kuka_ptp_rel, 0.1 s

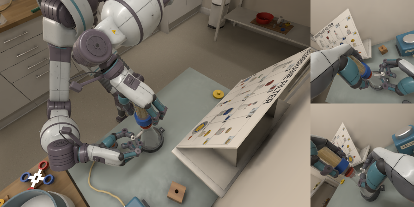R joints 25 33 37 108 97 -69 28, 607 -472 961, 25 93 -26, 97 -26 1, 3, tips 24 41 133, 27 75 135, 9 54 93. L joints 133 -19 -93 78 68 -95 104, 618 -424 1049, 0 0 -100, -99 -15 0, 72, tips 21 -12 153, 30 -104 154, 6 -104 155. Torso joints 397. Camera 848 -641 1525, -37 47 -80, 86 51 -9

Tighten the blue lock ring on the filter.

R: PTP_REL {A1 0.00, A2 -0.01, A3 0.03, A4 -0.08, A5 0.06, A6 -0.03, A7 -0.07}
R: GRIP(1.7)
L: PTP_REL {A1 0.00, A2 -0.13, A3 -0.02, A4 -0.17, A5 0.00, A6 0.00, A7 -0.06}
